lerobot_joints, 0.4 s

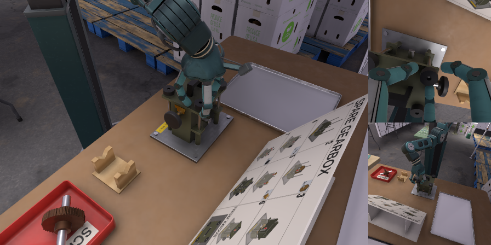R joints 76 33 58 39 -100 78, 256 -432 162, 0 -1 -100, -87 -49 0, 46, tips 0 -31 152, 27 16 152, -27 16 153. Torso joints 817. Base. Camera 120 -893 571, 14 69 -70, 98 -19 1
{"j1.pos": 76.2, "j2.pos": 33.2, "j3.pos": 57.5, "j4.pos": 38.9, "j5.pos": -100.1, "j6.pos": 78.3, "grip.pos": 31, "thumb_x.pos": 0.0, "thumb_y.pos": -31.2, "thumb_z.pos": 152.2, "index_x.pos": 27.0, "index_y.pos": 15.6, "index_z.pos": 152.4, "middle_x.pos": -27.0, "middle_y.pos": 15.6, "middle_z.pos": 152.5, "t1.pos": 816.6, "forward.pos": 0.0, "left.pos": 0.0, "turn_left.pos": 0.0}

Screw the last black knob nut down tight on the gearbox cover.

{"j1.pos": 74.5, "j2.pos": 41.5, "j3.pos": 41.7, "j4.pos": 31.5, "j5.pos": -108.5, "j6.pos": 54.2, "grip.pos": 31, "thumb_x.pos": 0.0, "thumb_y.pos": -31.2, "thumb_z.pos": 152.2, "index_x.pos": 26.7, "index_y.pos": 15.8, "index_z.pos": 152.5, "middle_x.pos": -27.4, "middle_y.pos": 15.7, "middle_z.pos": 152.6, "t1.pos": 816.6, "forward.pos": 0.0, "left.pos": 0.0, "turn_left.pos": 0.0}
